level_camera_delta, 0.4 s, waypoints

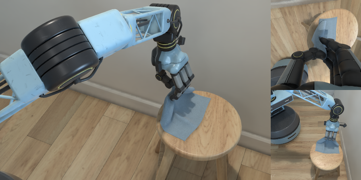R 101 940 876, 13 99 -10, 80 -16 -57, 0, tips 0 16 146, 30 19 178, 0 17 175, -30 18 178. Camera 1480, -2 73 68, 100 3 0

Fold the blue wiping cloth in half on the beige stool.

R489510502502500504500t500505494i500500500m500489496r500500500
